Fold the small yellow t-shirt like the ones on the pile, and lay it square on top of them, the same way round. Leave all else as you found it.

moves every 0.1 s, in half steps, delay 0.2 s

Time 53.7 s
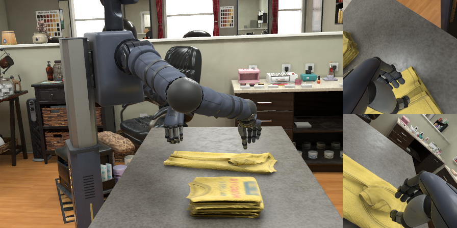C513 R566608579508597525529474592024t515527625i521566625m504566626r488567622l473569609e507543489 L498609611510594532529466590024t515473624i521434625m504434625r487433622l473432610e485579689

R508516539478500507500 L506500513496490499500
R507516533478500507500 L506500513496490499500
R506516530478500507500 L504500512494488501500
R505518529478500505500 L504500512494488501500
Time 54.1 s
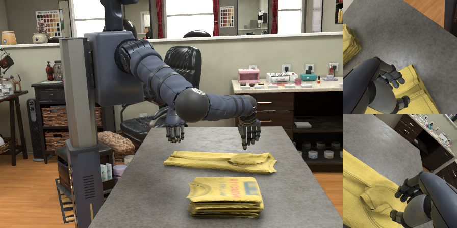C513 R567611586503599511530489595024t515527625i521566625m504566626r488567622l473569609e512553496 L499609614508595531523468592024t515473624i521434625m504434625r487433622l473432610e483580692

R504518527480500506500 L506500516496488499500
R502520523482500505500 L508500517496488499500
R501522520485500505500 L508500517494486501500
R501526517488500504500 L506500516494486501500
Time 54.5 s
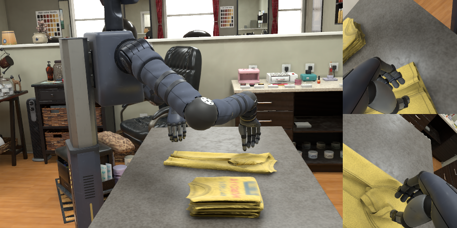C513 R568615592498600495530505595024t515527625i521566625m504566626r488567622l473569609e519561505 L500609616505596528515472595024t515473624i521434625m504434625r487433622l473432610e480581696

R503528514492500502500 L503500517496486499500
R504528512492500502500 L503500517494486498500
R502526511492500502500 L506500516493484500500
R502522508493500503500 L508500517494484501500
